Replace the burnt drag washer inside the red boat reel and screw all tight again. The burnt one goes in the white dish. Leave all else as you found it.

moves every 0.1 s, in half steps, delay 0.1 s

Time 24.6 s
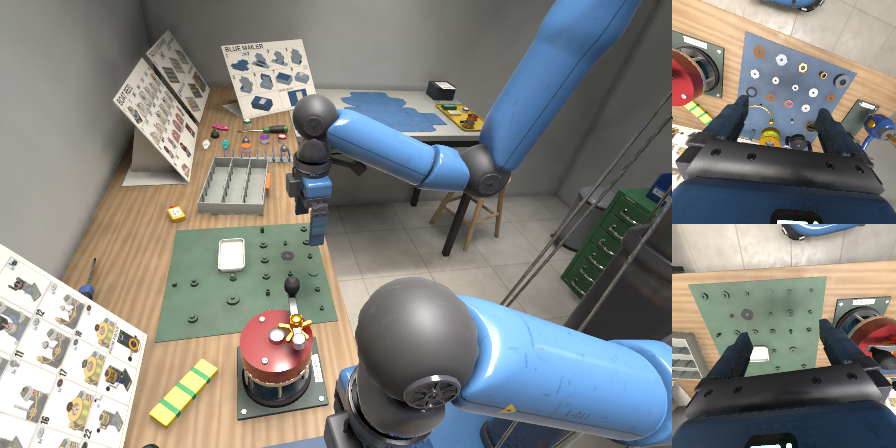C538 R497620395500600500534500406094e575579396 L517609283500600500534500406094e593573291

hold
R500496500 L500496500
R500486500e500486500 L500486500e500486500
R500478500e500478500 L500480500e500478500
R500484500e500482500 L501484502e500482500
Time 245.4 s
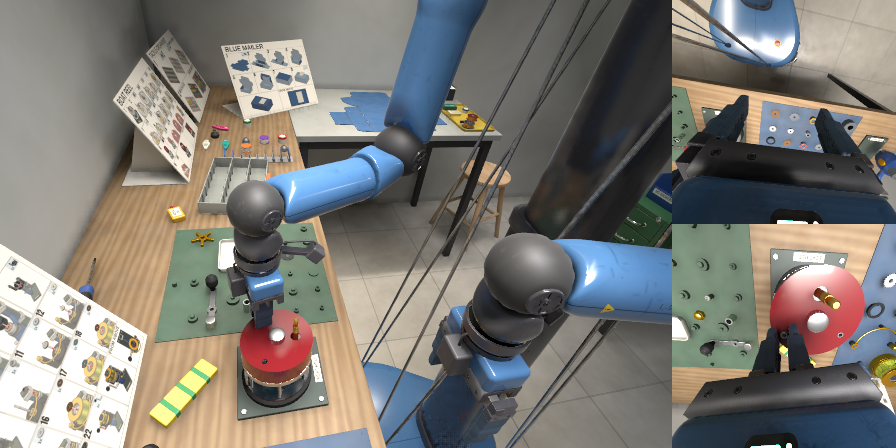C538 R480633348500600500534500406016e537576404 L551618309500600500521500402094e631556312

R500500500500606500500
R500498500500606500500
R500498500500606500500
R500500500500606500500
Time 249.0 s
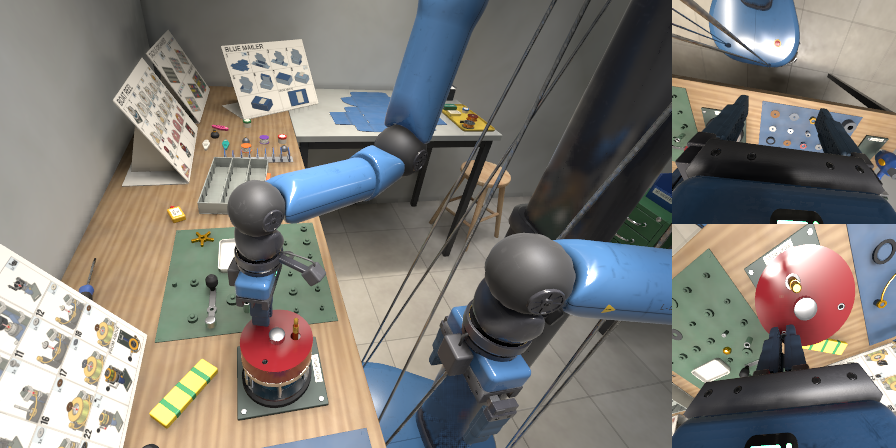C538 R481633348501600500500500400010e537577404 L551618309500600500521500402094e631556312

R496498501498394501500
R497498500498392501500
R497498500500392503500
R496498498500392503500
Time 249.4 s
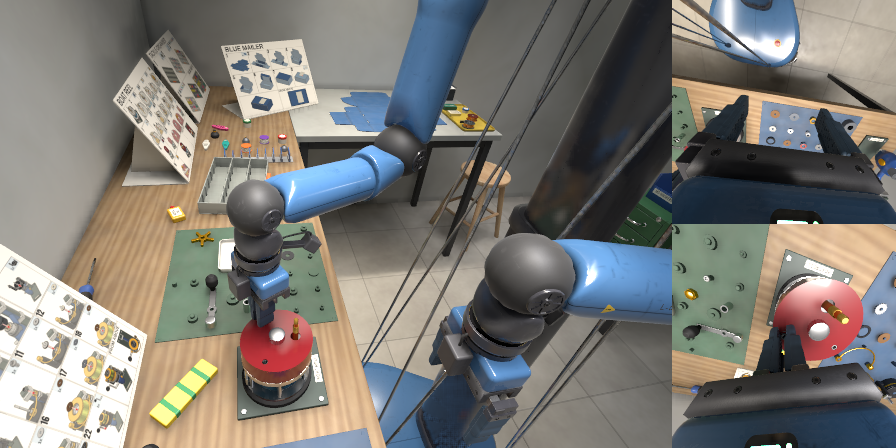C538 R481633348501600500572499431010e537577404 L551618309500600500521500402094e631556312

R496498498500394500500
R496498498500394500500
R497498500498394501500
R499498498498394501500
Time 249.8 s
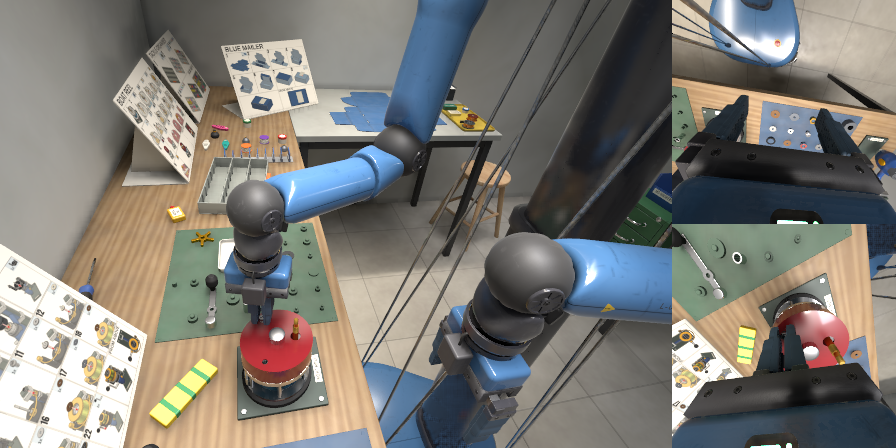C538 R480633348501600500600499505010e537576404 L551618309500600500521500402094e631556312

R499498498498394501500
R499498498500394500500
R499498498500396500500
R499498498498394501500
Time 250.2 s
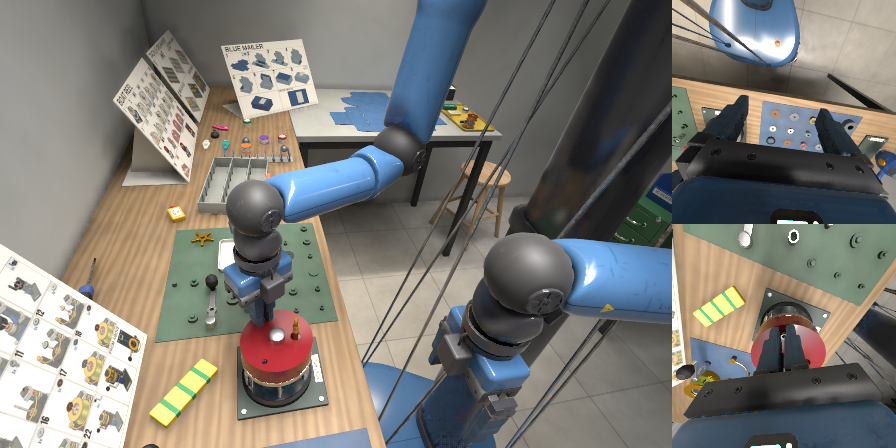C538 R480633348501600500566499576010e537576404 L551618309500600500521500402094e631556312

R499498498498394501500
R500498500500394500500
R500498500500394500500
R500498500500398500500
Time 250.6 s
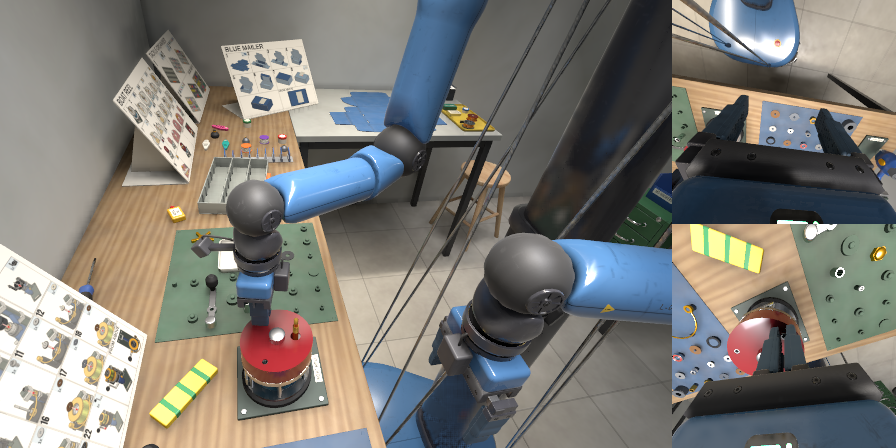C538 R480633348500600500491500600010e537576404 L551618309500600500521500402094e631556312

R500498500500424500500
R500498500500452500500
R500498500500476500500
hold
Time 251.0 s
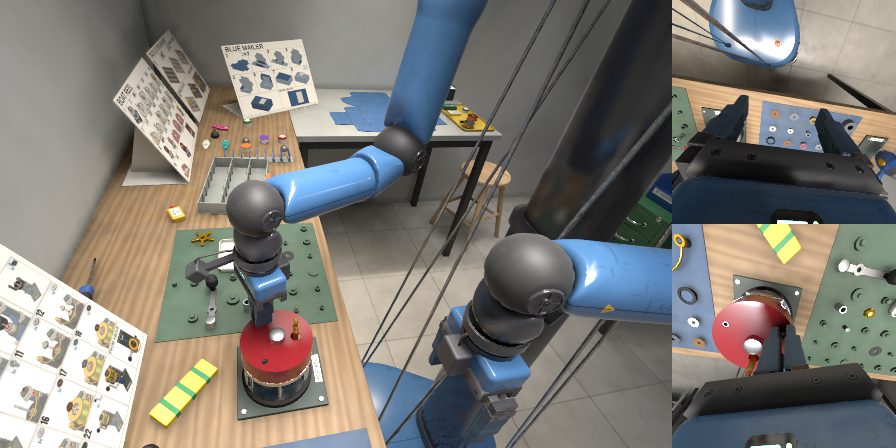C538 R480633347500600500444500583010e537576404 L551618309500600500521500402094e631556312

hold
hold
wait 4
R501498502500500500515
R501498502500500500507
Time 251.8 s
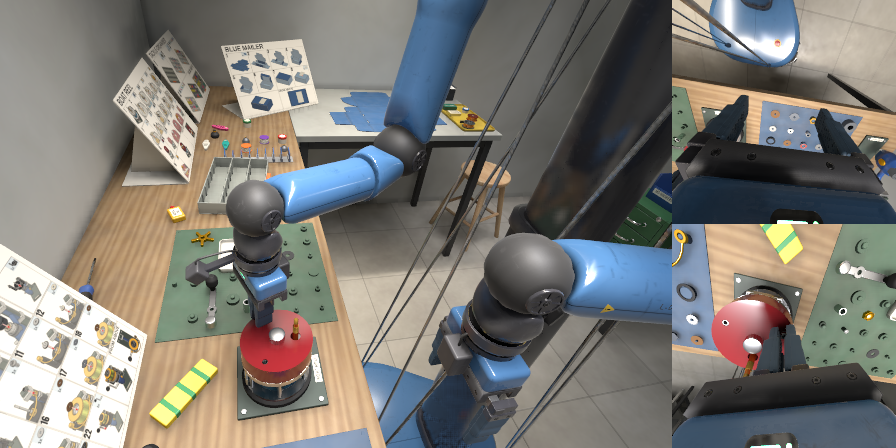C538 R480633347500600500443500582010e537576404 L551618309500600500521500402094e631556312

hold
hold
hold
hold
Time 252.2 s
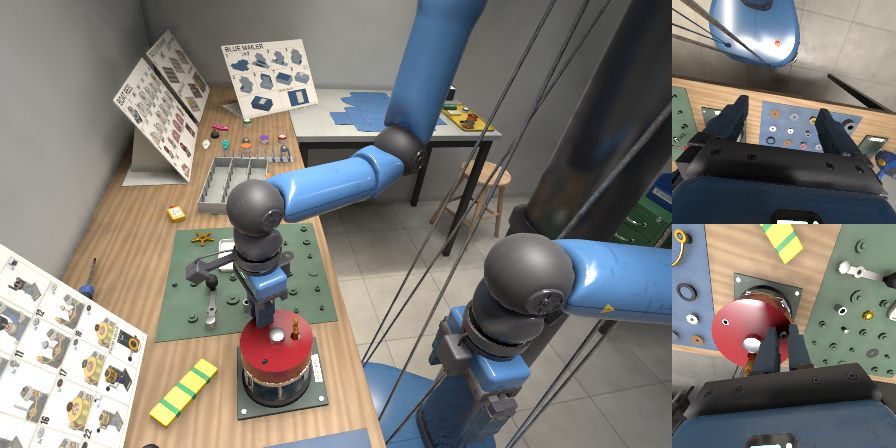C538 R480633348500600500443500582017e537576404 L551618309500600500521500402094e631556312

R500500500500508500500
R499500498500524500500
R500500500500550500500
R500498500500578500500
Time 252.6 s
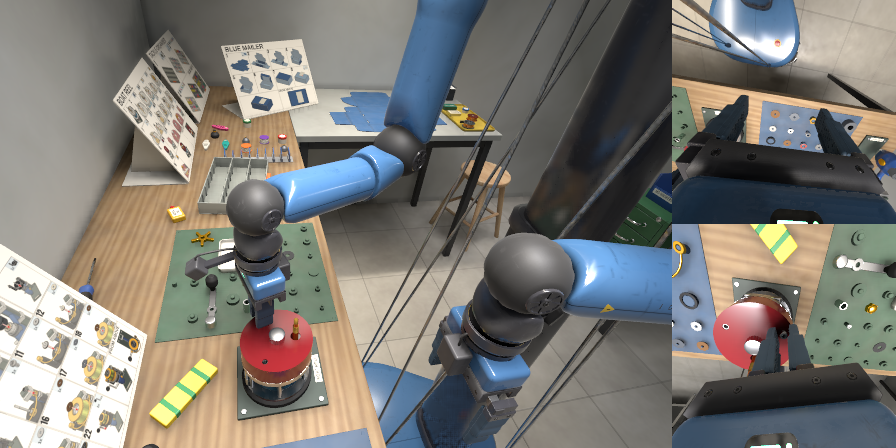C538 R480633347500600500454500589017e537576404 L551618309500600500521500402094e631556312

R500498500500598500500
R500498500500604500500
R500500500500604500500
R500500500500604500500
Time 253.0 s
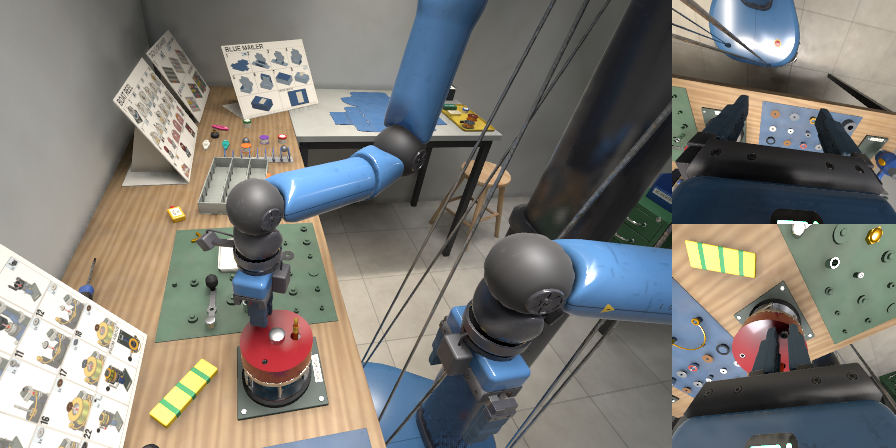C538 R480633348500600500535500594017e537576404 L551618309500600500521500402094e631556312

R500500500500604500500
R500500500500604500500
R500500500500604500500
R500500500500604500500
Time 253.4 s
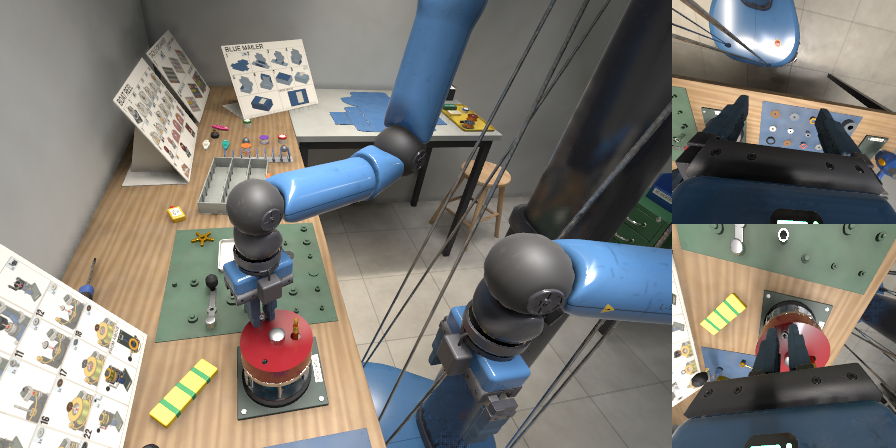C538 R480633347500600500591500540017e537577404 L551618309500600500521500402094e631556312

R500500500500604500500
R500500500500604500500
R500498500500604500500
R500498500500604500500
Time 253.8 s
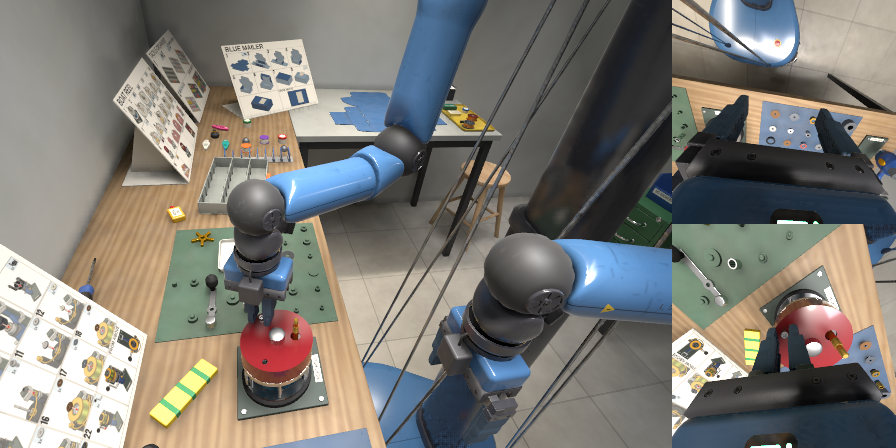C538 R480633348500600500596500472017e537577404 L551618309500600500521500402094e631556312

R500500500500604500500
R500500500500604500500
R500500500500604500500
R500500500499604498500
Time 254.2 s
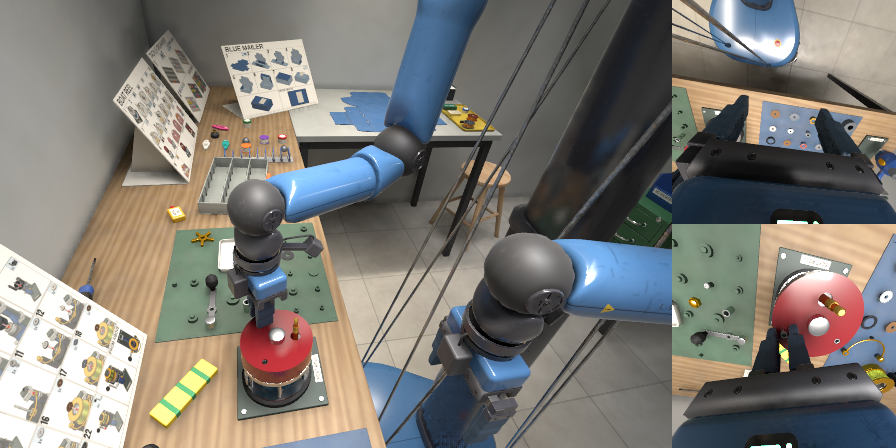C538 R480633347500600500547500412017e537577404 L551618309500600500521500402094e631556312

R500498500499604498500
R500498500500604500500
R500500500500604500500
R501500502500604500500
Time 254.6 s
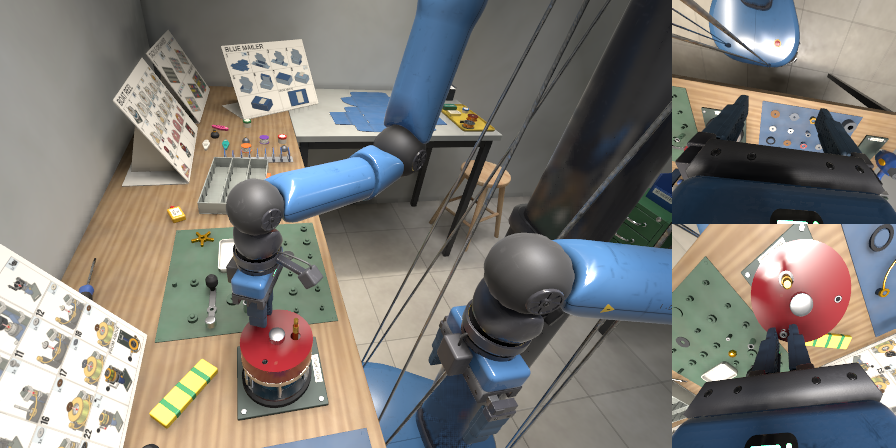C538 R480633347500600500471500404017e537576404 L551618309500600500521500402094e631556312

R501500502500604500500
R500500500500604500500
R500500500500604500500
R500498500500604500500
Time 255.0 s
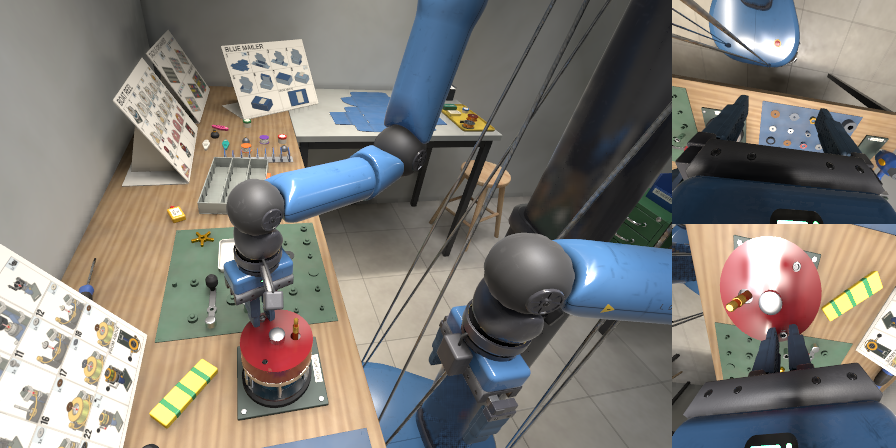C538 R480633348500600500407500463017e537577404 L551618309500600500521500402094e631556312

R500498500500604500500
R500500500500604500500
R500500500500588500500
R500500500500560500500
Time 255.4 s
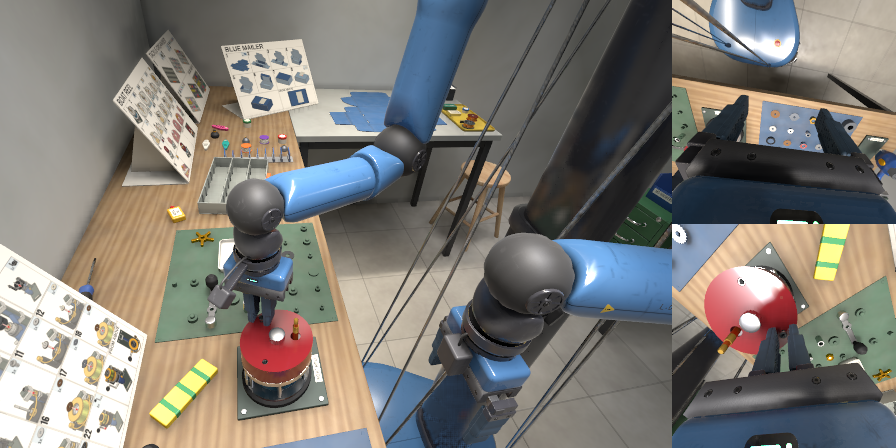C538 R480633348500600500407500536017e537577404 L551618309500600500521500402094e631556312

R500500500500534500500
R500500500500514500500
hold
hold
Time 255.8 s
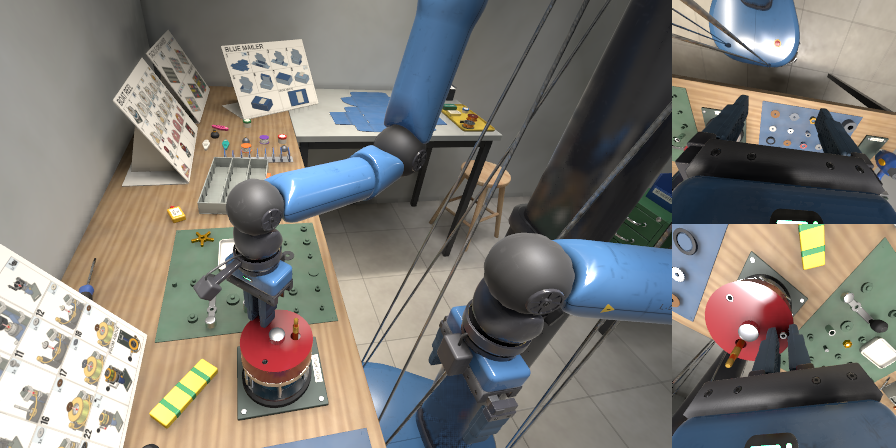C538 R480633348500600500414500551017e537576404 L551618309500600500521500402094e631556312

R500498500500500500484
hold
hold
hold
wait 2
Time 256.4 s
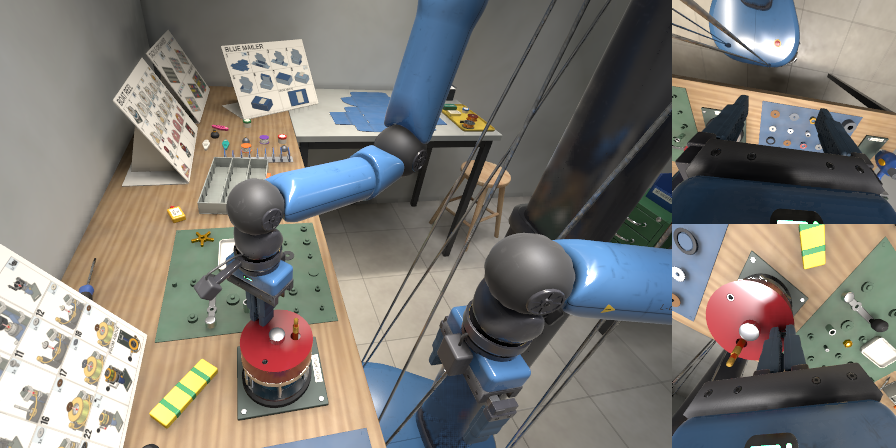C538 R480633348500600500414500551009e537577404 L551618309500600500521500402094e631556312

R499500498500490500500
R499500498500476500500
R499500498500452500500
R499500498498420501500
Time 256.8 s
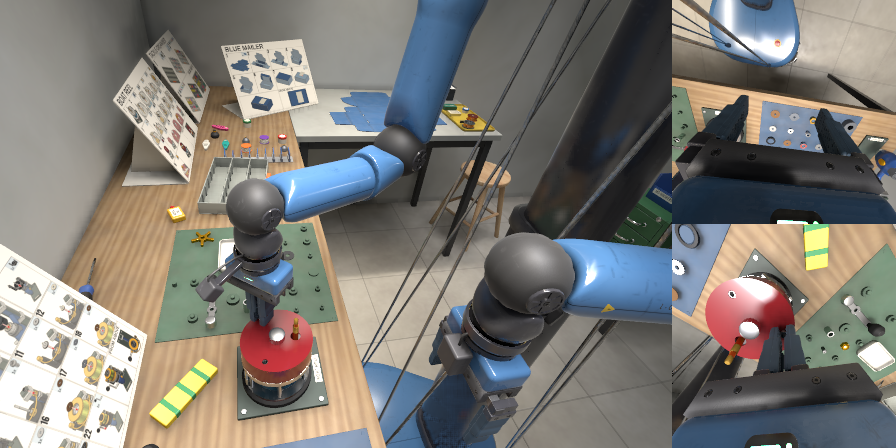C538 R480633348501600500408501539009e537576404 L551618309500600500521500402094e631556312

R499500498498402501500
R499500498500396500500
R500500500500396500500
R500500500500396500500
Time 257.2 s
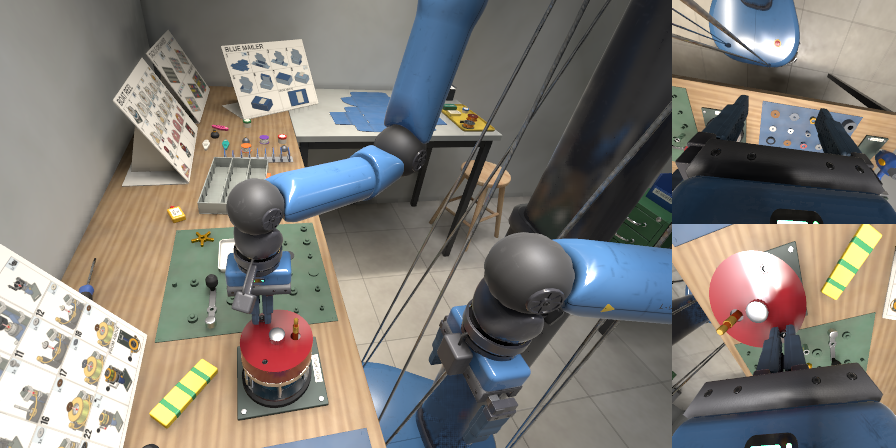C538 R480633348501600500403501476009e537576404 L551618309500600500521500402094e631556312

R500500500500396500500
R500500500500396500500
R500500500500396500500
R500500500500396500500
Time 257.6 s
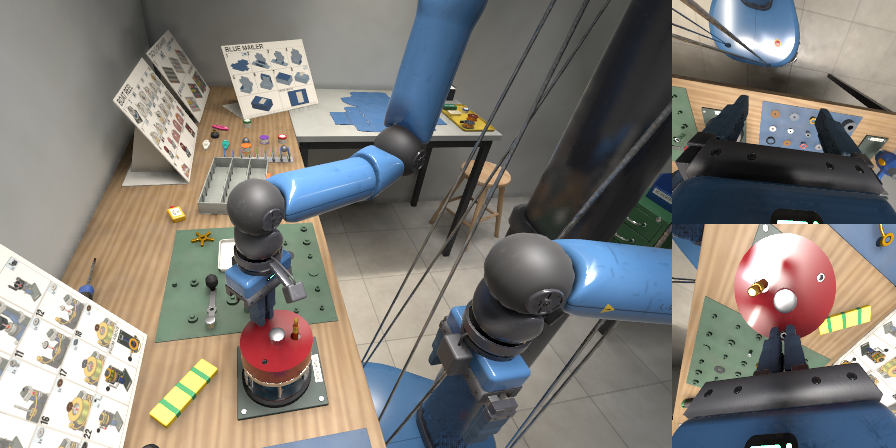C538 R480633348500600500449500414009e537577404 L551618309500600500521500402094e631556312

R500500500500396500500
R500500500500396500500
R500500500500396500500
R500500500500396500500
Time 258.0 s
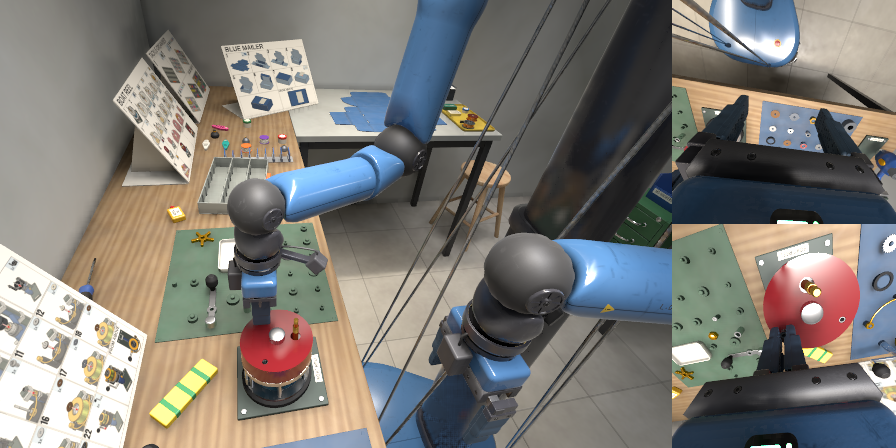C538 R480633348500600500525500403009e537577404 L551618309500600500521500402094e631556312

R500500500500394500500
R500500500500396500500
R500500500500396500500
R500500500500396500500
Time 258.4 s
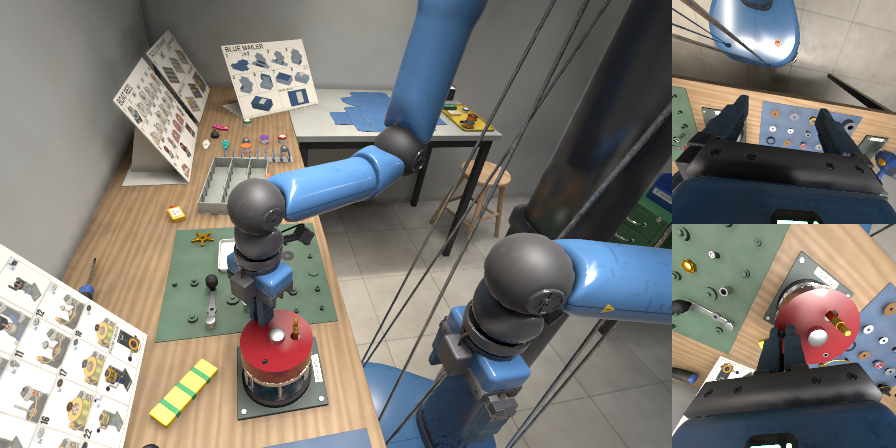C538 R480633348500600500587500451009e537577404 L551618309500600500521500402094e631556312

R500500500500396500500
R498500501500396500500
R498500501500396500500
R498500501500396500500
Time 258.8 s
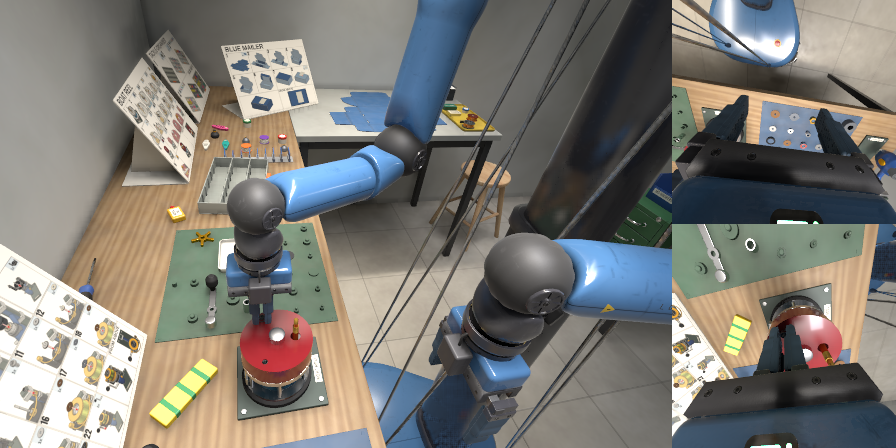C538 R480633348500600500596500528009e537577404 L551618309500600500521500402094e631556312

R498500501501396502500
R498500501501396502500
R500500500500396500500
R500500500500396500500
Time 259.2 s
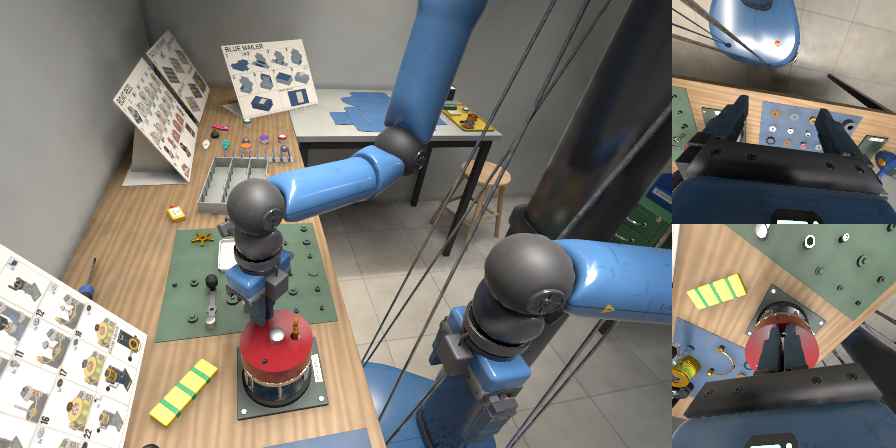C538 R480633348500600500548500588009e537577404 L551618309500600500521500402094e631556312

R500500500500396500500
R500500500500396500500
R500500500500410500500
R500500500500438500500
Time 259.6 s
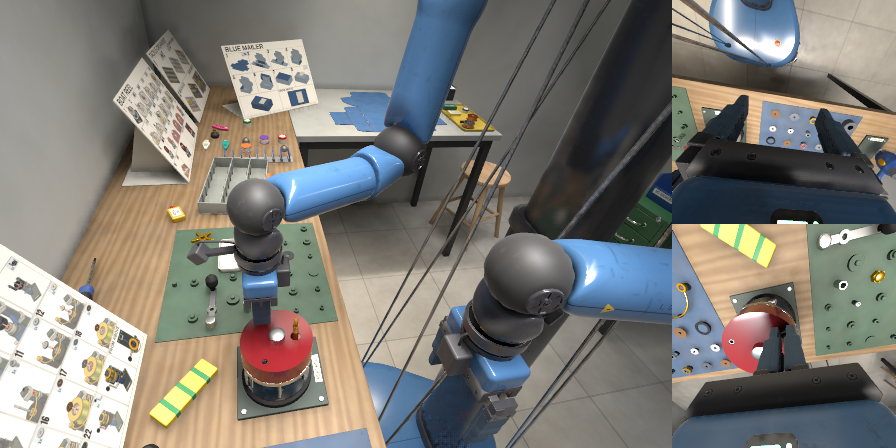C538 R480633348500600500471500596009e537576404 L551618309500600500521500402094e631556312

R500498500500466500500
R500496500
R500496500
R500496500500500500500
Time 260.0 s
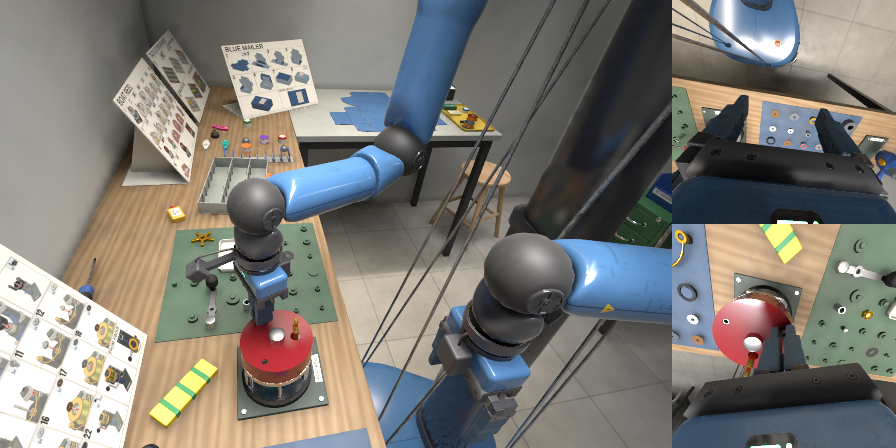C538 R480632348500600500443500582009e537576404 L551618309500600500521500402094e631556312

hold
hold
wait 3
R500502500
hold
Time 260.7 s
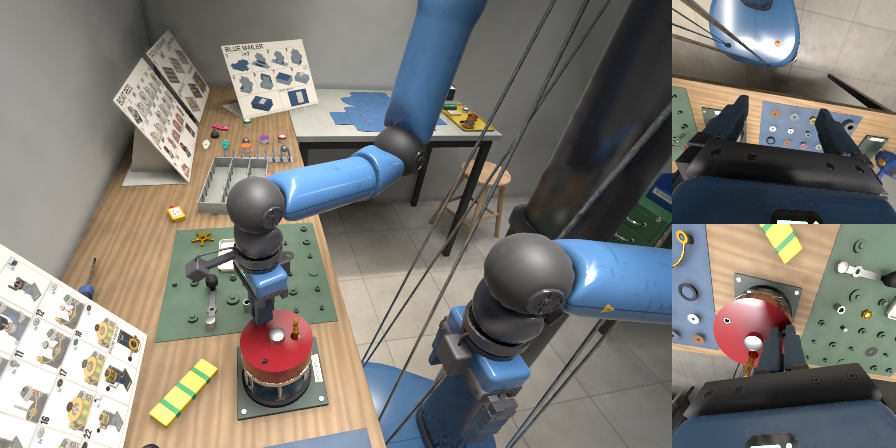C538 R480632348500600500443500582009e537576404 L551618309500600500521500402094e631556312

hold
hold
R498480501
R498462504500502500500
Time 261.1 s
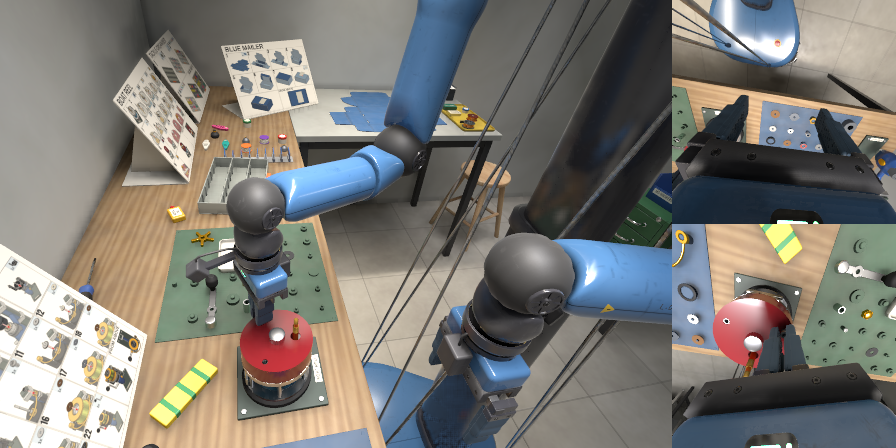C538 R480632348500600500443500582009e537576404 L551618309500600500521500402094e631556312

R496466524500510500500
R493480549500522500500
R489498573500532500500
R487514590500538500500
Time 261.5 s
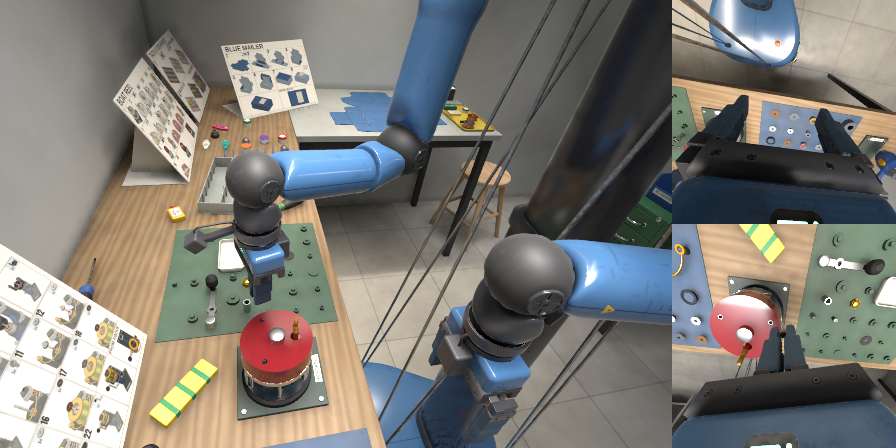C538 R478626357500600500456500590009e540577408 L551618309500600500521500402094e631556312

R484520599500542500500
R484520602500544500500
R484520599502544499500
R484520599503542500500
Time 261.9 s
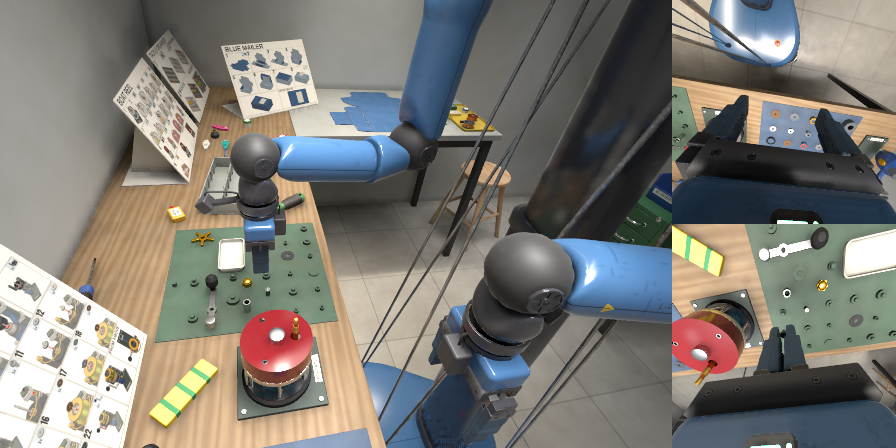C538 R475630379501600499488501599009e546578414 L551618309500600500521500402094e631556312

R484522599503542500500
R484522599503544500500
R483520601503544500500
R483520601501544502500
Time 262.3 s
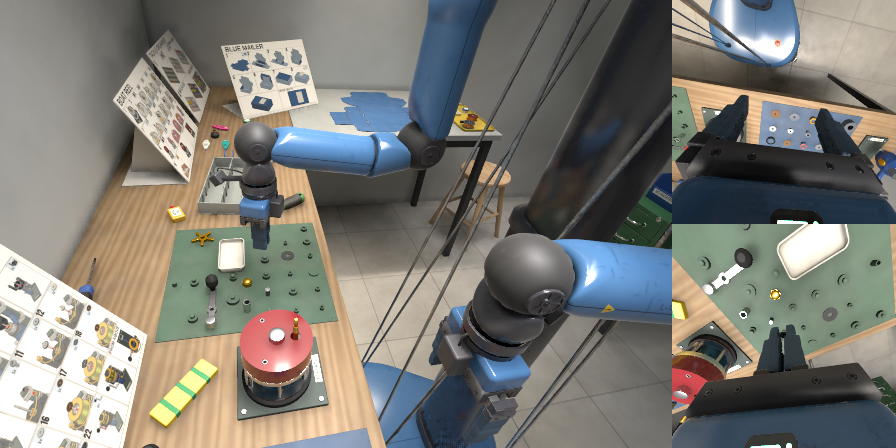C538 R472634398501600499517501599009e549578416 L551618309500600500521500402094e631556312

R483520601501544502500
R483520601503544500500
R483520601503542500500
R482522599503542500500
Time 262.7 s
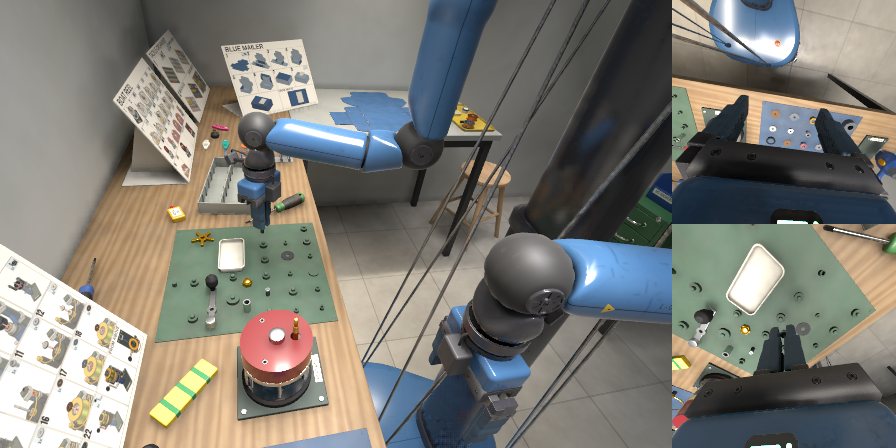C538 R468639423500600499552501585009e547578415 L551618309500600500521500402094e631556312

R484524595503542500500
R484528586503538500500
R489532557502524499500
R496530524500510500500
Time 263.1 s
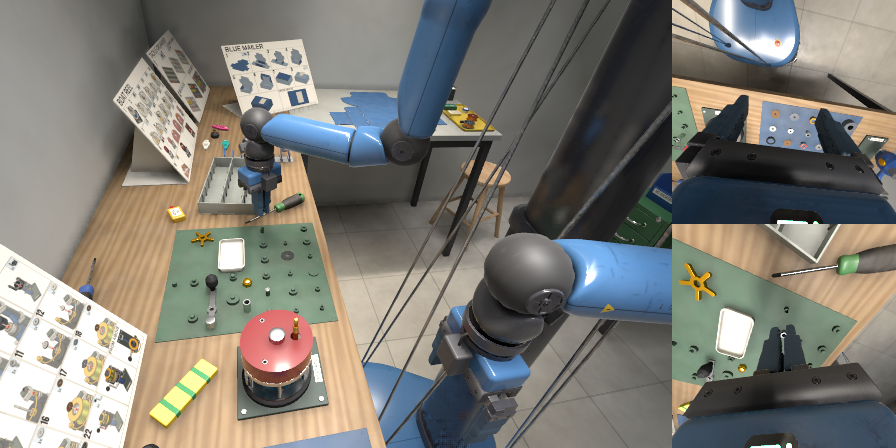C538 R465645440500600500572500570009e542578417 L551618309500600500521500402094e631556312

R497518505501502502500
R500506500
hold
hold
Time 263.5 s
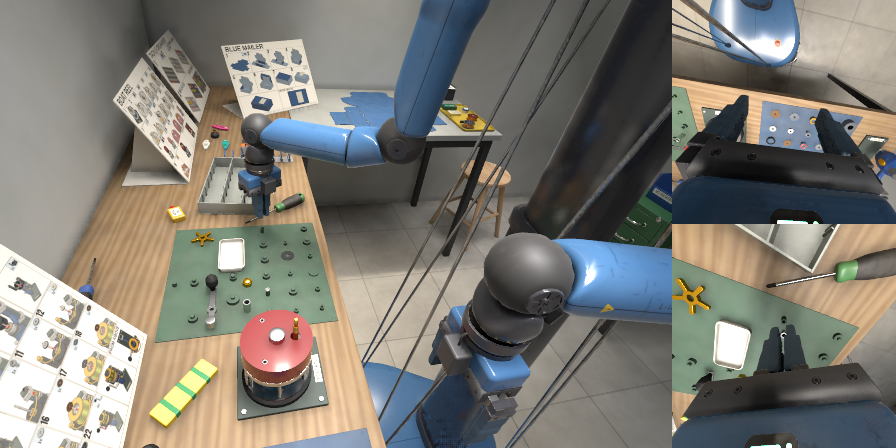C538 R465648441500600500573500568009e540578418 L551618309500600500521500402094e631556312

R500516500
R499532498
R499536498
R500532500
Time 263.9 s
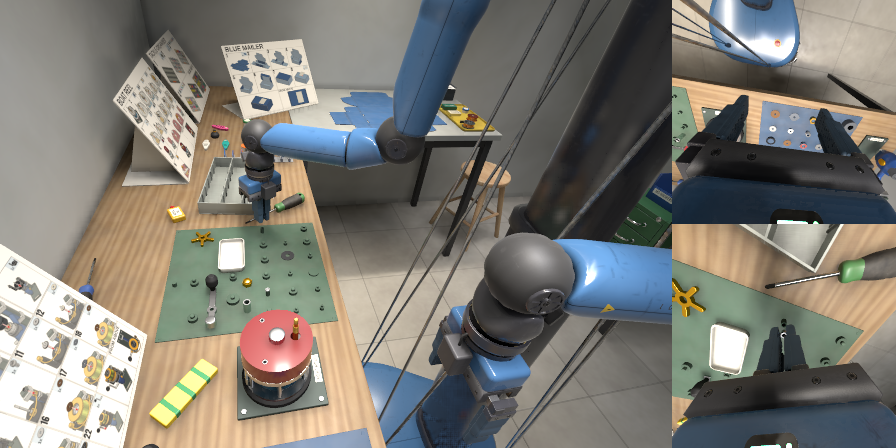C538 R465653441500600500573500568009e539577418 L551618309500600500521500402094e631556312

R502522499
R500512500
R500510500
R500510500
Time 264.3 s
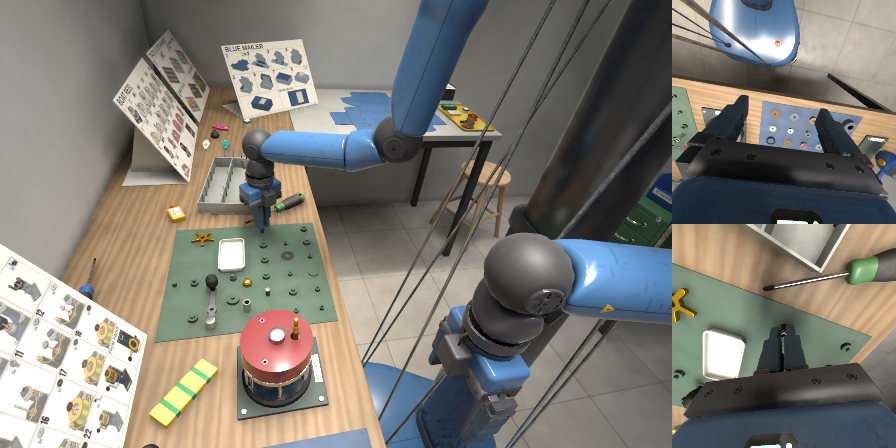C538 R465658441500600500573500568009e538577419 L551618309500600500521500402094e631556312

R500508500
R500506500
hold
hold
R500502500500500500514
